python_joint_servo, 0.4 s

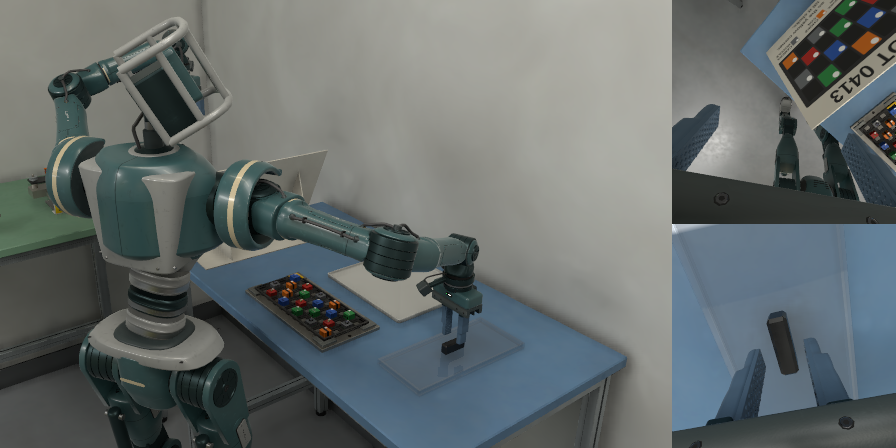R joints 96 106 -115 96 -94 71 -157, 257 -596 62, 0 0 -100, 54 84 0, 36. L joints 121 42 -94 82 -69 109 -138, 479 251 408, 0 0 -100, 0 -100 0, 110. Torso joints 490. Base. Camera -1090 -883 910, 84 36 -40, 39 -92 0
right.servo_j([1.668, 1.859, -2.004, 1.682, -1.640, 1.235, -2.735])
right.gripper.move(0.036)
left.servo_j([2.115, 0.742, -1.649, 1.425, -1.206, 1.911, -2.410])
left.gripper.move(0.110)
torso.move(0.490)
base.move(0.000, 0.000, 0.000)

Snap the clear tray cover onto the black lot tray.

right.servo_j([1.636, 1.815, -2.074, 1.638, -1.614, 1.138, -2.741])
right.gripper.move(0.000)
